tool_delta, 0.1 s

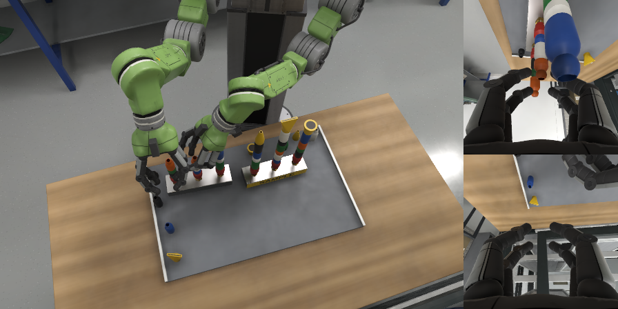R -139 700 279, 10 86 -50, 98 0 21, 29, tips 18 -22 147, 18 22 147, -18 22 146, -18 -22 147. L -104 807 390, -57 78 -26, 39 -3 -92, 29, tips 18 23 146, 18 -22 147, -18 -21 146, -18 21 147. Base. Camera 992, 1 89 45, 100 -1 0

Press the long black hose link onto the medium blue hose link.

R500500500500500500501t500499500i500500500m500500500r500500500 L494500493500500500499t500500500i500501500m500500500r500500500 B500500500
